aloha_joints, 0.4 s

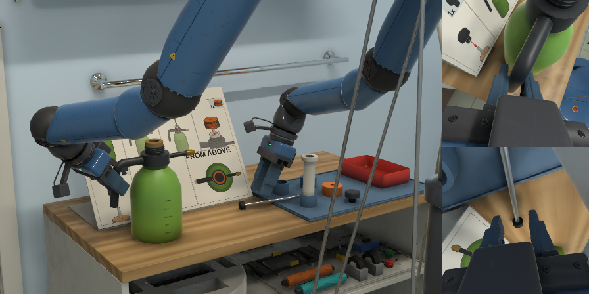R joints 7 24 50 24 -71 92, 579 -193 49, 12 37 -92, -96 29 -1, 38. L joints 15 28 49 45 -83 -104, 602 192 129, 15 -69 -71, -98 -18 -3, 22. Torso joints 830. Base. Camera -645 895 594, 76 -60 -26, -62 -78 -1
[0.262, 0.493, 0.859, 0.790, -1.455, -1.807, 0.23, 0.126, 0.414, 0.880, 0.416, -1.243, 1.608, 0.40, 0.830, 0.000, 0.000, 0.000]

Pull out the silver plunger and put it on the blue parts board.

[0.262, 0.494, 0.857, 0.791, -1.453, -1.808, 0.00, 0.129, 0.420, 0.847, 0.427, -1.211, 1.626, 0.40, 0.830, 0.000, 0.000, 0.000]
